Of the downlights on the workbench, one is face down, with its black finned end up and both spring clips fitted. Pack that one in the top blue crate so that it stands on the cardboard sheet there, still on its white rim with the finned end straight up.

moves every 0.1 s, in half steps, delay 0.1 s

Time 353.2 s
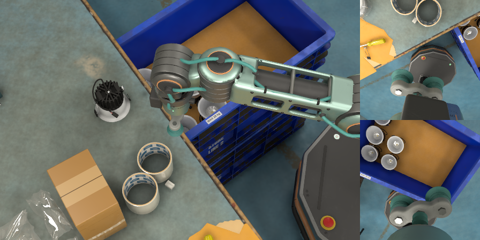C564 R516791505500600500520500598040e598729490 L487767380500600501520499598040e569731367

hold
L492508509502500504500
L479518522504502511500
L466532537507504519500
L454542550509506526500
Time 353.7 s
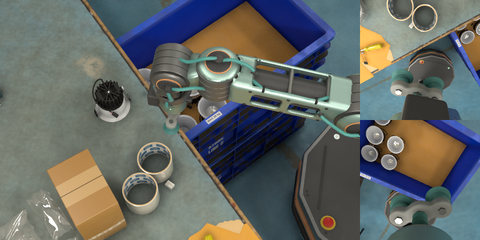C564 R516791505500600500520500598040e598729490 L483771384492600503521498598040e568732367

L446548557511506530500
L440554564511508533500
L437558567513508534500
L437558570511506536500
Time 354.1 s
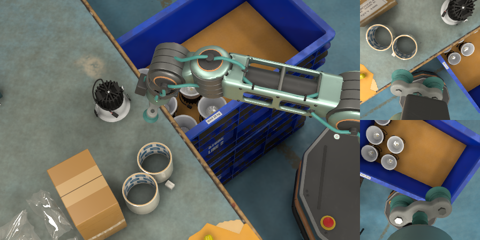C564 R516791505500600500520500598040e598729490 L470782397471595512527496596040e565735370

L439556569511506536500
L439556569511508536500
L437558567510508538500
L436558569510506538500
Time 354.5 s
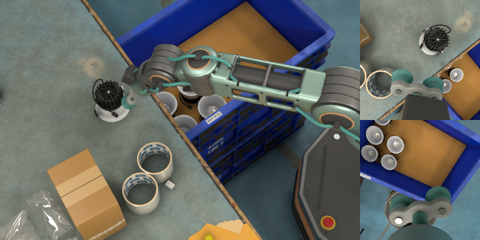C564 R516791505500600500520500598040e598729490 L457794411448583520532497595040e560740376

L441554566510504535500
L449548559510504532500
L458538546506504526500
L469528534506504521500
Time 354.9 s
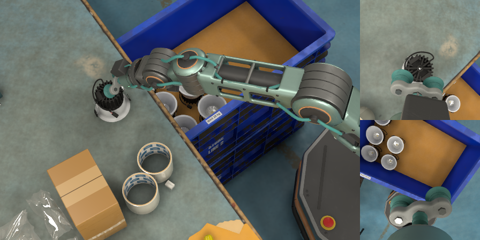C564 R516791505500600500520500598040e598729490 L446804423432569526535499594040e553749383

L481518523504502514500
hold
L499500502
hold
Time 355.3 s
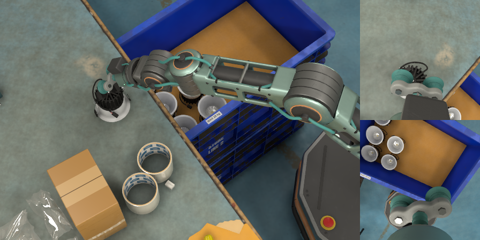C564 R516791505500600500520500598040e598729490 L443807426429564528536500593040e552752385

hold
L493504502
L481512507
L468520512498500499500
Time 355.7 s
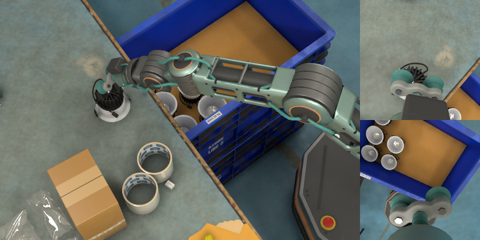C564 R517791505500600500520500598040e598729490 L441808427429564528536500593040e550754385

L459526515498500496500
L454528516
L454530516
L459534515500500500500
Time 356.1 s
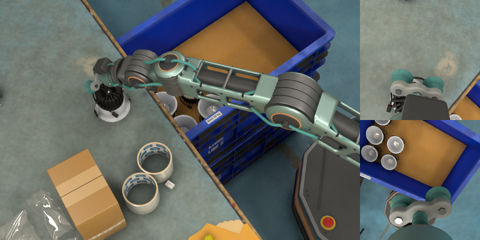C564 R516791505500600500520500598040e598729490 L432814430430566527536500593040e542769388

L467538511498500499500
L477536509
L489532507
L502520501502500501500
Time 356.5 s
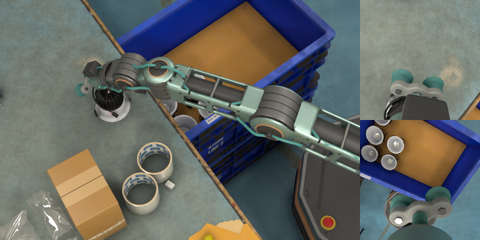C564 R516791505500600500520500598040e598729490 L426822432431567526536501593040e538783390

L512508495
L525500490
L534498487
L540498484
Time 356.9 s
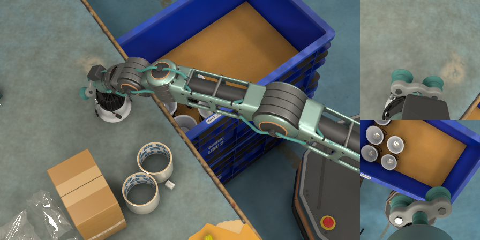C564 R516791505500600500520500598040e598729490 L431823430430567527536500593040e541773389

L542500481
L545500481
L545502481
L537502484
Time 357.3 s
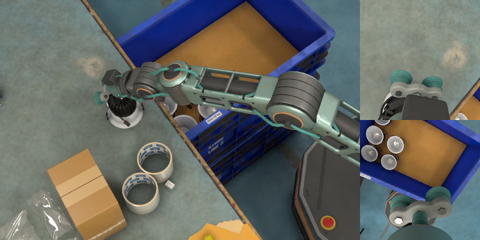C564 R516791505500600500520500598040e598729490 L440822427430566527536500593040e546760386

L529502488
L518490492500498497500
L507474498502496494500
L500460500505490488500
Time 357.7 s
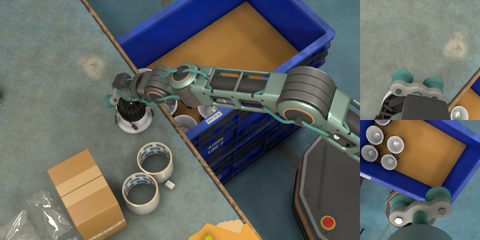C564 R516791505500600500520500598040e598729490 L445820425431568526535499594040e549755385

L501456498507486482500
L507462495508482478500
L512472492509478477500
L513480490509476474500
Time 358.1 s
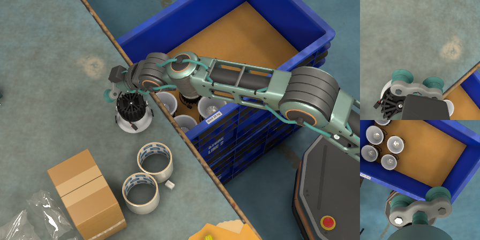C564 R516791505500600500520500598040e598729490 L446812424439576522521488597040e550754384

L515486489509476474500
L516488490508476475500
L516488490508474475500
L516490490505472475500
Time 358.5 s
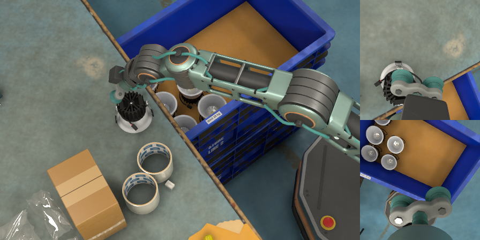C564 R516791505500600500520500598040e598729490 L449809422450585518500480598040e549754383

L515492489505472475500
L516494490504474477500
L516494487504472477500
L515496489501472477500
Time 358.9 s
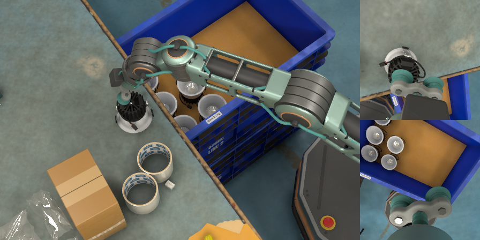C564 R516791505500600500520500598040e598729490 L453808419463592512476478595040e548757385

L515498489501472477500
L515498492500472479500
L515498492500474482500
L514496493497478485500
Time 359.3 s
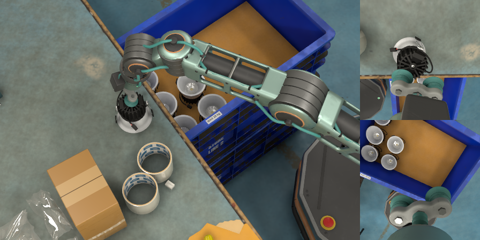C564 R516791505500600500520500598040e598729490 L456807418476597506455483587040e546762388

L509498492498480487500
L507500495499488492500
hold
hold
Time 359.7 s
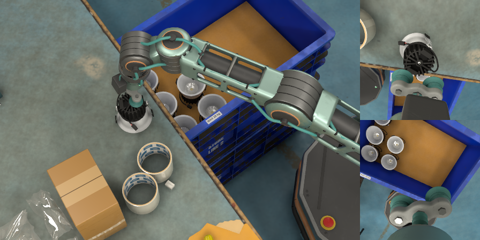C564 R516791505500600500520500598040e598729490 L457807416482598503445487583040e545765389

L500498500
hold
hold
L503506497500500497500
L504516493498500493500
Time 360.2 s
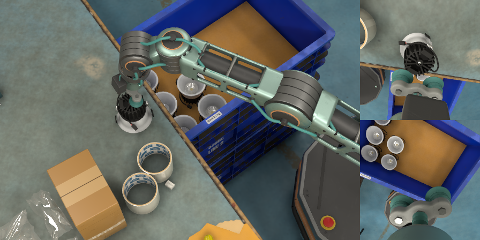C564 R516791505500600500520500598040e598729490 L457808416483598503445488583040e544766389

L503526487498500490500
L503536484498500487460
L505542485498500487500
L505540488496500489500
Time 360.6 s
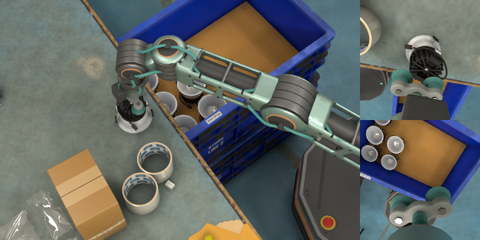C564 R516791505500600500520500598040e598729490 L458815413491600502445494583000e542770389

L504534493
L501526496
L501518498
L500514500
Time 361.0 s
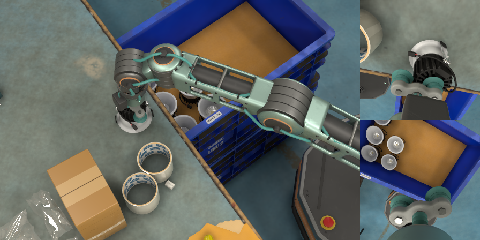C564 R516791505500600500520500598040e598729490 L459821412494600500444496583000e541771388

L500512500
L500514500
L499514502
hold
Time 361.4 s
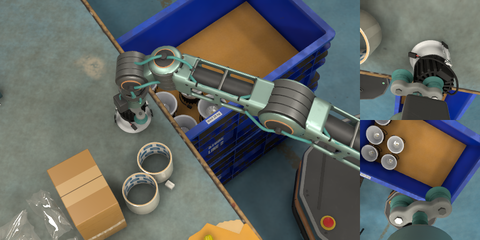C564 R517791505500600500520500598040e598729490 L459821412493600502445494583000e541771387

hold
hold
hold
Le496524517
Le494540526
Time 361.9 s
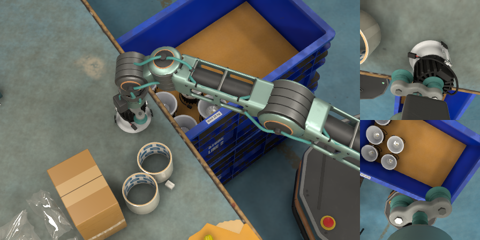C564 R517791505500600500520500598040e598729490 L458821412493600503445494583000e541772388

Le492546528
Le494546526
L503496505
L507476511
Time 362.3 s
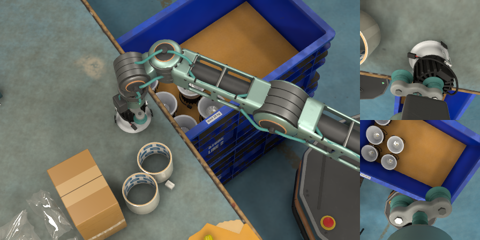C564 R517791505500600500520500598040e598729490 L458821412493600502445494583000e540779392

L517460520
L529452530495502496500
L543466545494504495500
L556488558495506493500
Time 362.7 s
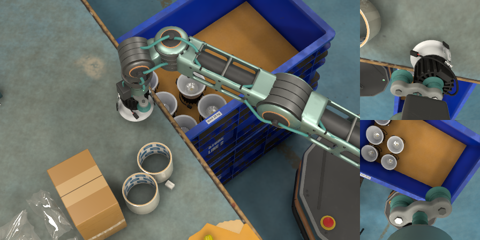C564 R517791505500600500520500598040e598729490 L463813419493600502446495584000e543774396

L566506567495506493500
L571514571494506495500
L572524569495506496500e532478533
L573530568497506495500e526486528
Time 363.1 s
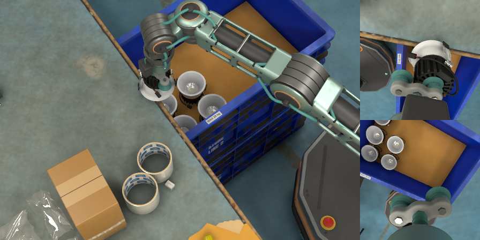C564 R516791505500600500520500598040e598729490 L477816435495600501450496586000e550767402

L573538562495506493500e520490520
L573546557494506495500e514494515
L572552554495506496500e506500505
L571556550497506495500
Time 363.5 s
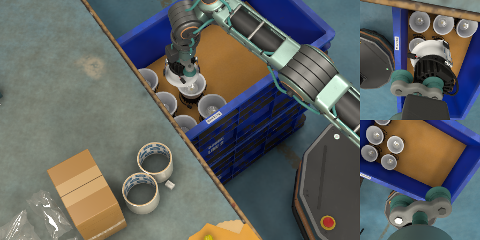C564 R516791505500600500520500598040e598729490 L492825448496600501454497589000e553764403

L570562544495506493500
L570564541
L568566540495504496500
L566568540495506496500
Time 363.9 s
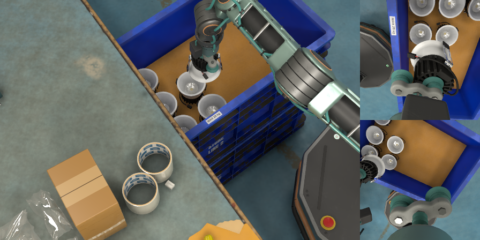C564 R516791505500600500520500598040e598729490 L506838458498600501457498590000e551767402

L563570540497506495500
L561572539497504495500
L553574537e498550530
L545572533494502498500
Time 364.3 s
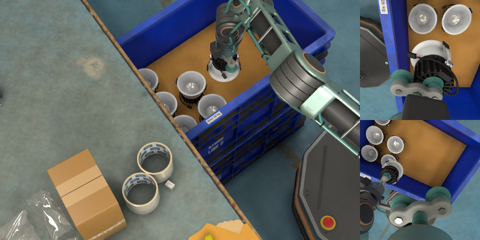C564 R516791505500600500520500598040e598729490 L519854467499600502460498591000e549775406

L536568528494502498500
L526560525
L520552520
L515544516
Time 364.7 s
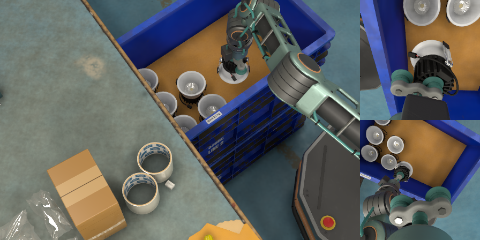C564 R516791505500600500520500598040e598729490 L525868473500600501460499592000e550784412

L514536512
L511528509
L507516504
hold
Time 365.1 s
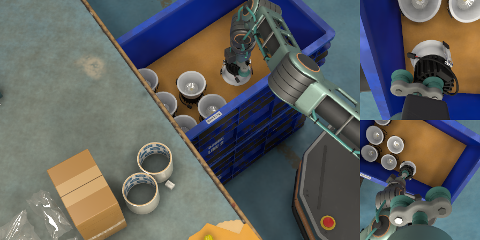C564 R516791505500600500520500598040e598729490 L527874475499600501460499592000e551788414

hold
L501498498494500498500
hold
hold
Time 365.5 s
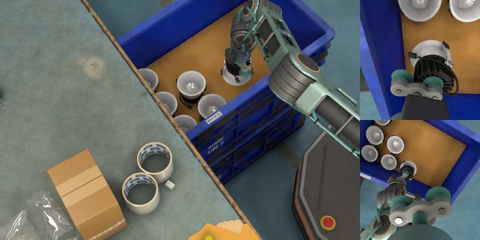C564 R516791505500600500520500598040e598729490 L527874475500600501460499592000e551788415

L501500498494500498500
Le502504501
R500504500 L501506498
R500516500e500516500 L501516498e503508500
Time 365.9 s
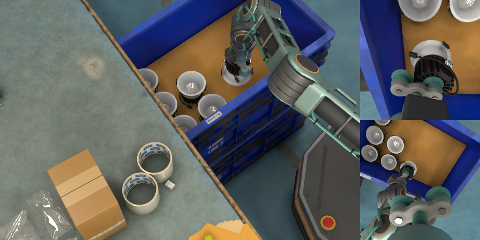C564 R516791505500600500520500598040e598729490 L527874475500600500460500592000e550791415

R500532500e500534500 L503532497e504518501
R500546500e500544500 L500544497e503536503
R500552500e499544502 L500550500e502548504
R500550500e499542502 L501550498e503548505
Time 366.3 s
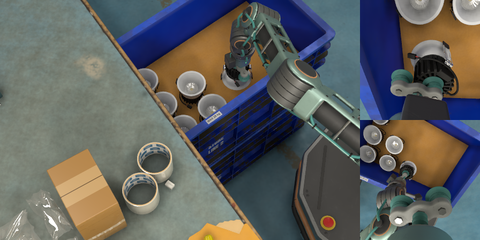C564 R516801505500600500520500598040e597737490 L527883475500600501460499592000e550798415

R500542500e500540500 L503542500e503542505
R501538498e500540500 L501538498e505538504
R501538498e501540498 L501536498e505538504
R500538500e501540498 L501538498e505538504
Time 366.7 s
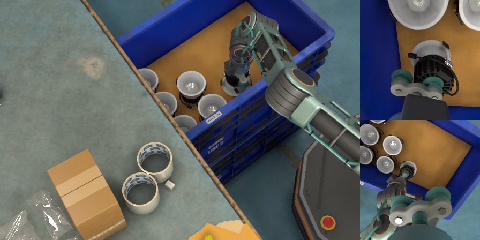C564 R516810505500600500520500598040e597746490 L527892475500600501460499592000e550806415

R500538500e500540500 L501540498e505540504
R500538500e502540501 L501538498e505540504
R500534500e503540500 L500532500e505536504
R500522500e503534497 L500520500e505526504
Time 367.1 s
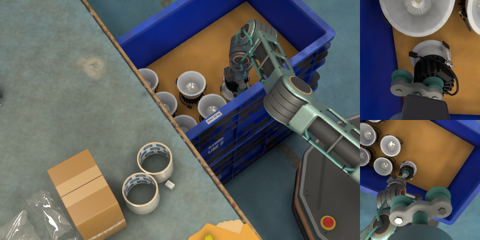C564 R516818505500600500520500598040e597755490 L527900475500600501460499592000e550815415

Re501518498 Le505512504
hold
L501500498e503500505
Le503496503
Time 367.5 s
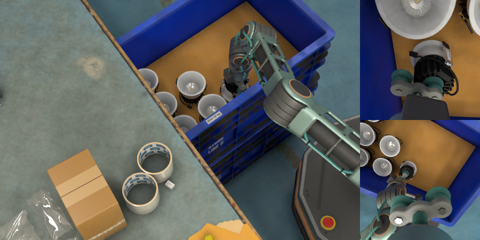C564 R516819505500600500520500598040e598757490 L527901475500600500460500592000e551817415

Le503492500
Le503492500
Le503492500
L500500500
L500504500e501504498
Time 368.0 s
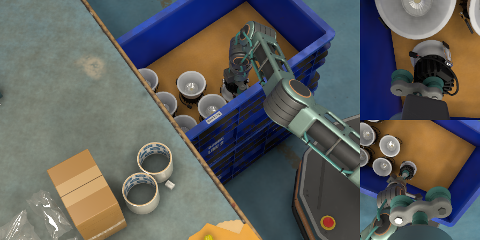C564 R516819505500600500520500598040e598757490 L527901475500600500460500592000e550818415

L501510498e503498500
L503512497e503504503
L501510498e502508501
L501510498e505510507
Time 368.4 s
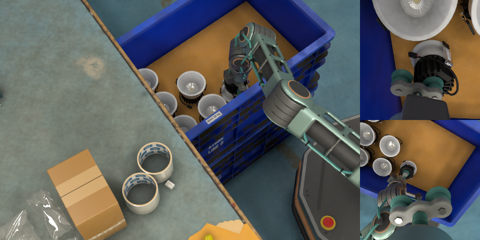C564 R516819505500600500520500598040e598757490 L527903475500600501460499592000e550819415

L501510498e505508507
L503512500e503508505
L501512498e503506505
L500498500494500498500
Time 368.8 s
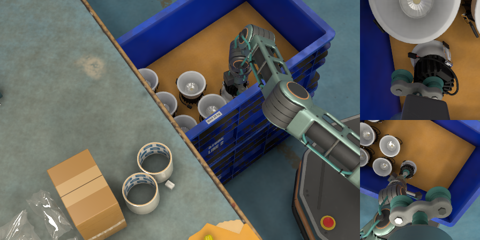C564 R516819505500600500520500598040e598756490 L527905475499600501460499592000e550820415

Le503500503
Le503494503
L503500497e503490500
Le503490500
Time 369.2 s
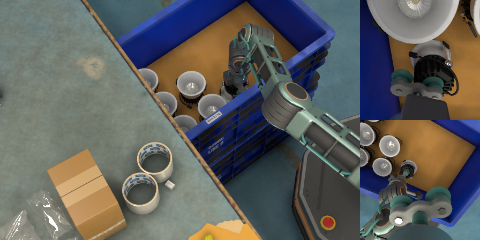C564 R516819505500600500520500598040e598756490 L527905476500600501460499592000e550821415

Le501490498
Le501490498
Le501490498
L500498500
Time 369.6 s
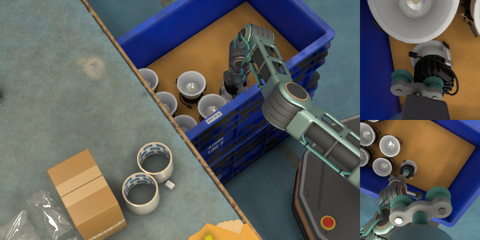C564 R516819505500600500520500598040e598756490 L527905476500600500460499592000e550821415

L500500500e502502501
L501504498498500499530e503496503
L503504497
hold
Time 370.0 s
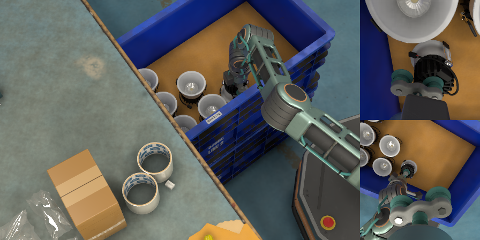C564 R516819505500600500520500598040e598757490 L527905476499600502460498592000e549821414

hold
hold
hold
hold
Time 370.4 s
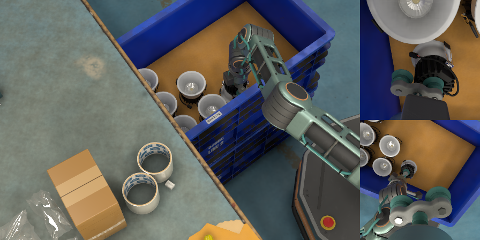C564 R516819505500600500520500598040e598757490 L527905475500600500460500592040e550821415

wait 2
L500500500
Le497518500
hold
L500492500
